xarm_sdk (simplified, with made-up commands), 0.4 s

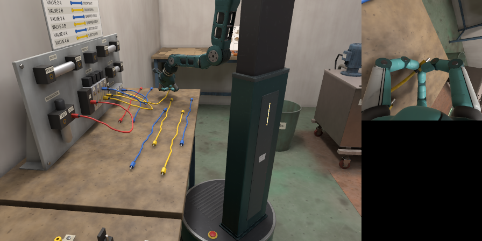R 494 9 837, 45 -49 -75, -39 -86 33, 10, tips 0 -15 136, 7 4 132, -14 8 136. Base. Camera -690 864 1290, 71 -56 -42, -62 -78 -2
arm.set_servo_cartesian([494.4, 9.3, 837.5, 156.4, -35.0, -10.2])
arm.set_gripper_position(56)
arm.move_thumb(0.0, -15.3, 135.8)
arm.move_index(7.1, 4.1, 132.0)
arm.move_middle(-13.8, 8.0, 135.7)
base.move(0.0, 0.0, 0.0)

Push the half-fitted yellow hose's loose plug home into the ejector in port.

arm.set_servo_cartesian([498.6, 16.9, 850.9, 157.0, -34.8, -7.9])
arm.set_gripper_position(0)
arm.move_thumb(0.0, -10.4, 132.2)
arm.move_index(7.1, 4.1, 132.7)
arm.move_middle(-7.9, 3.0, 130.9)
base.move(0.1, 0.0, 0.0)
